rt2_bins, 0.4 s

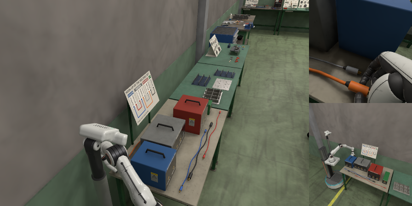R 534 438 16, 40 9 -91, -5 -99 -12, 6, tips 24 47 154, 25 85 156, 9 64 89, -14 61 79, -31 59 72. Base. Camera -517 -229 1318, 80 29 -52, 32 -95 -3

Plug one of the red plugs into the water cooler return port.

0 98 134 122 134 128 123 255 128 128 128 128 128 128 128 128 128 128 128 128 128 128 128 128 128 128
